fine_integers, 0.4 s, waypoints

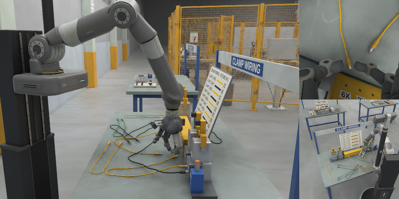R 569 191 890, -1 0 -100, -70 71 0, 21, tips 0 -24 158, 30 122 159, 0 21 160, -30 125 157. Base. Camera 933 -948 1409, -37 90 -22, 92 38 0
56921,19058,88956,11918,-28978,23,2139,0,-2378,15792,3034,12247,15902,0,2091,16016,-3034,12476,15679,0,0,0

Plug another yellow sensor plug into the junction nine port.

56950,18874,85398,12439,-28848,-28,2070,0,-2363,15826,3034,12572,15608,0,2093,15994,-3034,12496,15689,2,1,5
